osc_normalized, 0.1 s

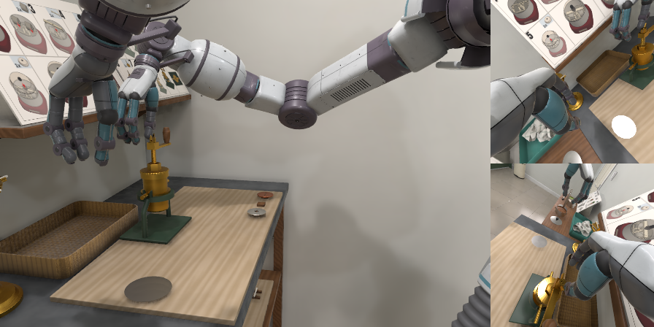R 755 -281 272, 0 0 -100, 34 94 0, 43, tips 20 28 153, 30 92 155, 5 91 154. L 738 65 303, 0 0 -100, -89 46 0, 30, tips 21 -32 153, 30 -83 155, 5 -83 154. Base. Camera 476 667 433, 2 -97 -24, -100 -2 0

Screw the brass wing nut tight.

[-0.046, 0.009, 0.001, 0.000, 0.000, 0.000, 0.23, 0.000, 0.000, 0.000, 0.000, 0.000, 0.000, 0.000, 0.000, 0.000, 0.000, 0.000, 0.000, 0.000, 0.000, 0.000, 0.49, 0.000, 0.000, 0.000, 0.000, 0.000, 0.000, 0.000, 0.000, 0.000, 0.000, 0.000, 0.000]
